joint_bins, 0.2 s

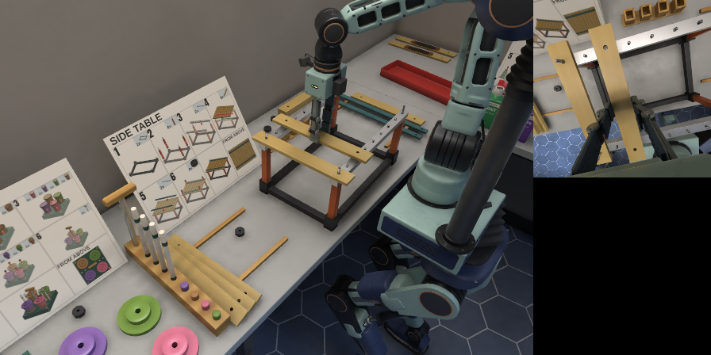R joints 78 21 115 120 -20 71 43, 329 130 226, -1 0 -100, 5 -100 0, 40. Torso joints 276. Base. Camera -172 908 880, 49 -55 -67, -75 -67 0

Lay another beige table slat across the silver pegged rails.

127 127 126 130 128 125 128 56 128 128 128 128
